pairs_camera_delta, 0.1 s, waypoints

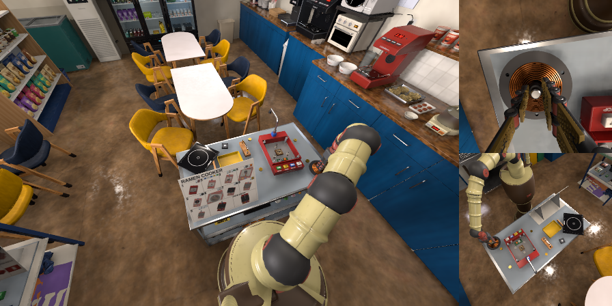R 633 95 1121, 0 60 80, -97 19 -14, 23. Base. Head -19 53. Camera 1015, 0 -60 -80

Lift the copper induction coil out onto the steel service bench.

position x=-3 y=+16 z=+20 rotation rx=+0.3 ry=+0.2 rz=-0.4 grip=-9 | base forward=+0 left=+0 turn_left=+0.0 | head pan=+0.4 tilt=+0.1
